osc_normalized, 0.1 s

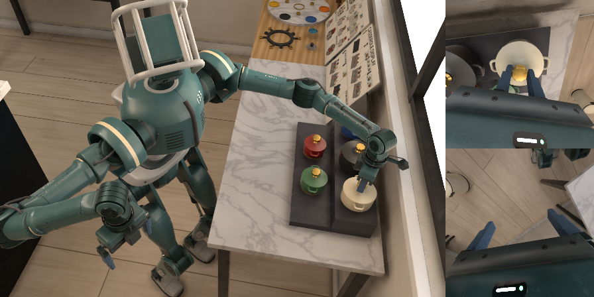R 274 -382 324, 0 0 -100, 0 100 0, 110. L 624 281 183, 1 0 -100, 16 -99 0, 31. Base. Camera 737 -598 1216, -41 52 -75, 78 63 1

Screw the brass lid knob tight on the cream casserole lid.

[0.000, 0.000, 0.000, 0.000, 0.000, 0.000, -1.00, 0.000, 0.000, 0.000, 0.000, 0.000, 0.000, 1.00, 0.000, 0.000, 0.000]
